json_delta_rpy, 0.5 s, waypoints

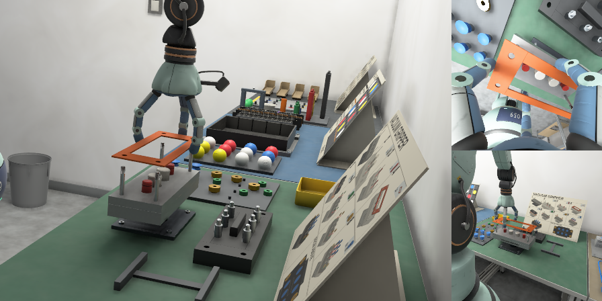R 404 27 151, -1 0 -100, -19 -98 0, 108, tips 0 -64 147, 53 29 147, -54 30 146. Base. Camera 529 -1017 401, -2 97 -24, 99 4 10

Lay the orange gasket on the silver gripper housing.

{"arm": {"position": {"x": 0.2, "y": -0.4, "z": -9.9}, "rotation": {"roll": 0.1, "pitch": -0.1, "yaw": -0.1}, "grip": 0.66, "thumb": {"thumb_x": 0.0, "thumb_y": 1.5, "thumb_z": 0.3}, "index": {"index_x": -2.8, "index_y": -0.8, "index_z": 0.7}, "middle": {"middle_x": 2.3, "middle_y": -1.5, "middle_z": 0.1}}}
